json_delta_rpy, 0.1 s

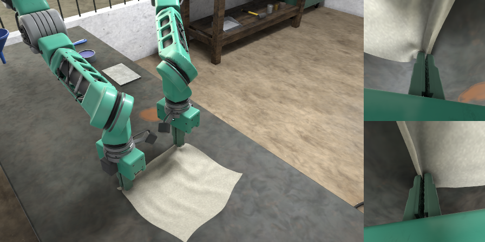R 482 -262 -4, 0 0 -100, 98 19 0, 4. L 449 -67 -4, 0 0 -100, -98 -18 0, 3. Camera 942 -463 606, -59 49 -64, 65 76 -1

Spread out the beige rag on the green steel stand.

{"right": {"position": {"x": 1.5, "y": 1.0, "z": 0.3}, "grip": 0.00}, "left": {"position": {"x": 0.6, "y": 0.7, "z": -0.1}, "grip": 0.00}}
